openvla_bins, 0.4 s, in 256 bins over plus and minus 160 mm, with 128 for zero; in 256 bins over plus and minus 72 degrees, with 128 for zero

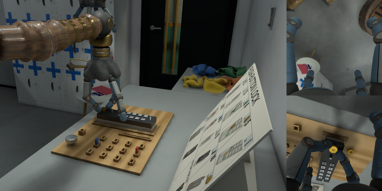R -141 40 862, -1 95 32, 75 -20 62, 20, tips 0 -20 177, 115 0 177, 0 19 177, -116 0 177. L -264 -355 1288, -3 94 34, -7 34 -94, 195, tips 0 110 179, 110 0 179, 0 -110 179, -110 0 179. Camera 402, 3 -94 -34

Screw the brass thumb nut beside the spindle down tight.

128 126 127 128 128 128 25 128 128 128 128 128 128 127 129 128 128 128 128 128 128 128 128 128 128 255 128 128 128 128 128 128 128 128 128 128 128 128
